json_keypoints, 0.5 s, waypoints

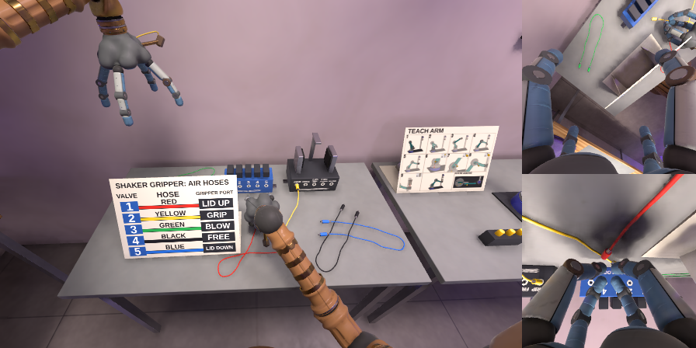R 677 -11 52, 70 9 -71, 41 76 50, 19, tips 0 -20 179, 19 0 179, 0 19 179, -19 0 179. L 765 337 476, 0 0 -100, 0 -100 0, 195, tips 0 110 179, 110 0 179, 0 -110 179, -110 0 179. Base. Camera 119 -1 782, 72 -3 -70, -4 -100 0
{"right": {"points": [592.9, -22.2, 136.5, 669.4, -26.2, 42.1, 685.1, 3.2, 61.5], "thumb": [0.0, -19.6, 179.0], "index": [19.1, -0.1, 179.1], "middle": [-0.1, 18.6, 178.9], "ring": [-19.1, -0.3, 178.5]}, "left": {"points": [765.5, 336.7, 596.3, 765.3, 229.0, 476.3, 765.2, 444.4, 476.2], "thumb": [0.0, 109.8, 178.8], "index": [109.8, 0.0, 178.8], "middle": [0.0, -109.9, 178.8], "ring": [-109.8, 0.0, 178.8]}, "base": [0.0, 0.0, 0.000]}

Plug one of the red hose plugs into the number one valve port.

{"right": {"points": [609.2, -12.9, 132.8, 663.2, -32.8, 24.7, 693.4, 0.5, 44.9], "thumb": [0.0, -24.5, 178.9], "index": [25.1, -0.1, 179.1], "middle": [-0.1, 24.6, 178.9], "ring": [-25.1, -0.3, 178.5]}, "left": {"points": [765.5, 336.5, 596.2, 765.4, 228.9, 476.1, 765.3, 444.3, 476.3]}, "base": [-0.1, 0.0, 0.000]}
